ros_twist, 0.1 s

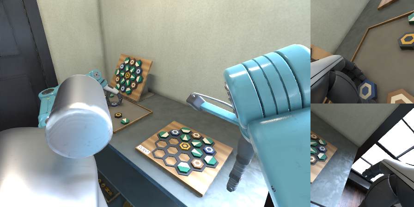R 482 -297 296, 0 0 -100, 100 0 0, 96, tips 15 -12 123, 21 106 124, 4 106 125. L 539 600 25, 0 0 -100, -93 38 0, 44, tips 15 -17 125, 21 -76 125, 4 -76 125. Base. Camera 199 -374 550, 51 73 -46, 83 -56 3

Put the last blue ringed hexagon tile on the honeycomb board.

right_twist: {linear: {x: 0.000, y: 0.000, z: 0.000}, angular: {x: 0.00, y: 0.00, z: 0.00}}
right_gripper: {position: 0.096}
right_thumb: {thumb_x: 0.000, thumb_y: 0.000, thumb_z: 0.000}
right_index: {index_x: 0.000, index_y: 0.000, index_z: 0.000}
right_middle: {middle_x: 0.000, middle_y: 0.000, middle_z: 0.000}
left_twist: {linear: {x: 0.000, y: 0.000, z: 0.000}, angular: {x: 0.00, y: 0.00, z: 0.00}}
left_gripper: {position: 0.026}
left_thumb: {thumb_x: 0.010, thumb_y: 0.044, thumb_z: 0.000}
left_index: {index_x: 0.000, index_y: -0.031, index_z: 0.000}
left_middle: {middle_x: 0.010, middle_y: -0.043, middle_z: 0.001}
cmd_vel: {linear: {x: 0.000, y: 0.000}, angular: {z: 0.00}}
